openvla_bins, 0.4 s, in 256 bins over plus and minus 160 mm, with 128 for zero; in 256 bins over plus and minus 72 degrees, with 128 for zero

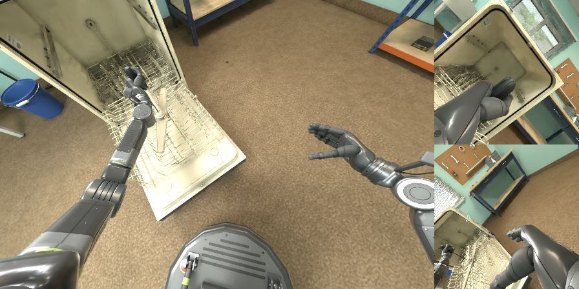R 293 -11 441, -90 -12 42, 33 -81 49, 96, tips 15 -12 123, 21 106 124, 4 106 125, -13 107 122, -28 104 102. L -311 -320 622, 35 -89 29, 94 32 -16, 0, tips 37 -76 93, 20 -40 67, 5 -38 66, -10 -36 54, -28 -33 56. Camera 801, -11 -41 -91

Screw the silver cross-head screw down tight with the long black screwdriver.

128 128 128 128 128 128 255 128 128 128 128 128 128 128 128 128 128 128 128 128 128 128 140 134 124 130 138 150 0 128 128 128 128 128 128 128 128 128 128 128 128 128 128 128
